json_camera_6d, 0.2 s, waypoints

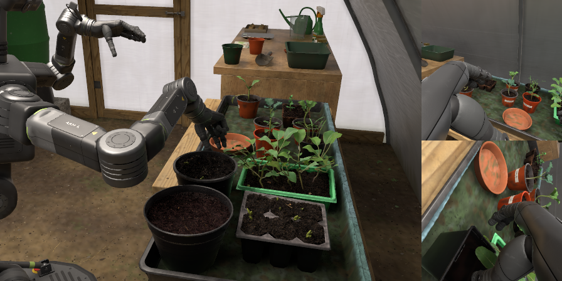R 17 24 1187, 40 90 15, 32 -29 90, 76, tips 15 1 124, 24 92 125, 6 92 125, -10 40 66, -22 39 59. L -278 -323 1354, 64 75 -17, -76 57 -31, 96, tips 15 12 123, 21 -106 124, 4 -106 125, -13 -107 122, -28 -104 102. Camera 617, 2 -91 -41
{"right": {"position": [0.017, 0.024, 1.187], "rotation": [-0.860, 0.310, 0.405, 0.318, -0.294, 0.901], "gripper": 0.076, "thumb": [0.015, 0.001, 0.124], "index": [0.024, 0.092, 0.125], "middle": [0.006, 0.092, 0.125], "ring": [-0.010, 0.040, 0.066], "little": [-0.022, 0.039, 0.059]}, "left": {"position": [-0.278, -0.323, 1.354], "rotation": [0.138, -0.330, -0.934, -0.757, 0.573, -0.314], "gripper": 0.096, "thumb": [0.015, 0.012, 0.123], "index": [0.021, -0.106, 0.124], "middle": [0.004, -0.106, 0.125], "ring": [-0.013, -0.107, 0.122], "little": [-0.028, -0.104, 0.102]}}

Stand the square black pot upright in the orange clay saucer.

{"right": {"position": [0.015, 0.045, 1.209], "rotation": [-0.858, 0.313, 0.407, 0.319, -0.295, 0.900], "gripper": 0.065, "thumb": [0.015, 0.007, 0.124], "index": [0.024, 0.087, 0.125], "middle": [0.006, 0.087, 0.125], "ring": [-0.010, 0.041, 0.065], "little": [-0.021, 0.039, 0.058]}, "left": {"position": [-0.278, -0.323, 1.354], "rotation": [0.137, -0.330, -0.934, -0.756, 0.574, -0.314], "gripper": 0.096, "thumb": [0.015, 0.012, 0.123], "index": [0.021, -0.106, 0.124], "middle": [0.004, -0.106, 0.125], "ring": [-0.013, -0.107, 0.122], "little": [-0.028, -0.104, 0.102]}}
